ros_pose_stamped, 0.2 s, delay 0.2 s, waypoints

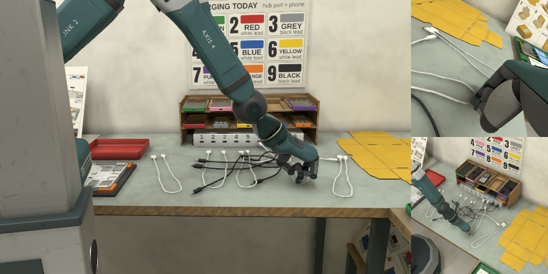R 73 -596 833, 26 -10 -96, -37 -93 0, 0, tips 21 44 80, 18 47 124, 6 44 75. Base. Camera -654 -262 1178, 95 -14 -29, -15 -99 -3
pose: {position: {x: 0.0731, y: -0.5957, z: 0.8331}, orientation: {x: 0.972, y: -0.187, z: 0.138, w: 0.027}}
gripper: {position: 0.0000}
thumb: {thumb_x: 0.0207, thumb_y: 0.0441, thumb_z: 0.0802}
index: {index_x: 0.0176, index_y: 0.0466, index_z: 0.1241}
middle: {middle_x: 0.0059, middle_y: 0.0437, middle_z: 0.0747}
base: {forward: 0.0000, left: 0.0000, turn_left: 0.000}

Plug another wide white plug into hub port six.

pose: {position: {x: 0.0680, y: -0.5934, z: 0.8317}, orientation: {x: 0.972, y: -0.187, z: 0.137, w: 0.025}}
thumb: {thumb_x: 0.0206, thumb_y: 0.0442, thumb_z: 0.0800}
index: {index_x: 0.0155, index_y: 0.0529, index_z: 0.1262}
middle: {middle_x: 0.0059, middle_y: 0.0437, middle_z: 0.0746}
